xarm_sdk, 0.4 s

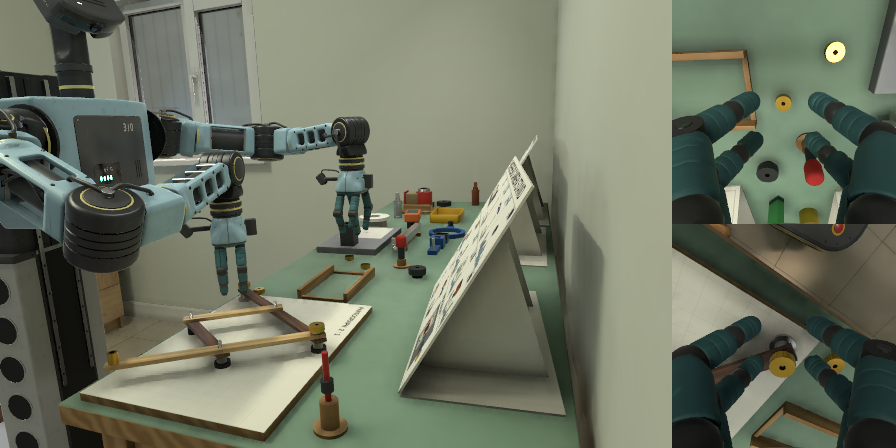R 342 -4 38, 0 0 -100, -41 91 0, 33, tips 19 -25 131, 19 25 131, -19 25 131, -19 -25 131. L 536 261 91, -1 0 -100, 21 98 0, 36, tips 19 26 131, 19 -26 131, -19 -26 131, -19 26 131. Base. Camera 743 -838 326, -22 96 -20, 98 21 -5
right.set_servo_cartesian([342.3, -3.8, 37.5, -179.9, 0.3, -155.8])
right.set_gripper_position(253)
right.move_thumb(18.6, -24.8, 131.1)
right.move_index(18.6, 24.6, 130.9)
right.move_middle(-18.6, 25.4, 130.8)
right.move_ring(-18.6, -25.5, 131.2)
left.set_servo_cartesian([535.9, 260.9, 91.4, -179.9, -0.3, 167.7])
left.set_gripper_position(272)
left.move_thumb(18.6, 26.0, 131.3)
left.move_index(18.6, -25.9, 131.1)
left.move_middle(-18.6, -25.6, 130.8)
left.move_ring(-18.6, 25.7, 130.9)
base.move(0.0, 0.0, 0.0)

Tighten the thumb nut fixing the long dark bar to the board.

right.set_servo_cartesian([341.8, 1.1, 39.9, -179.9, 0.2, -144.5])
right.set_gripper_position(435)
right.move_thumb(18.6, -36.7, 131.1)
right.move_index(18.6, 36.6, 130.9)
right.move_middle(-18.6, 36.9, 130.8)
right.move_ring(-18.6, -37.0, 131.2)
left.set_servo_cartesian([536.0, 261.0, 91.2, -179.9, -0.3, 167.7])
left.move_thumb(18.6, 25.9, 131.3)
left.move_index(18.6, -25.3, 130.9)
left.move_middle(-18.6, -25.4, 130.9)
left.move_ring(-18.6, 26.4, 131.6)
base.move(0.2, -0.1, 0.0)
